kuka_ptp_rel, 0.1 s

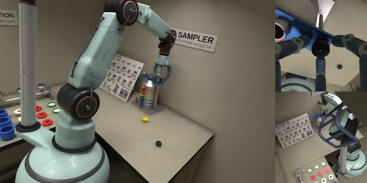R joints 17 17 86 4 68 97, 480 -145 235, 0 0 -100, -43 -90 0, 40, tips 0 -28 146, 24 14 146, -25 13 146. Torso joints 202. Base. Camera -434 -408 586, 82 36 -43, 44 -89 10

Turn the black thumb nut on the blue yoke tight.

PTP_REL {A1 0.00, A2 0.00, A3 -0.08, A4 0.01, A5 0.13, A6 -9.69}
GRIP(40.7)
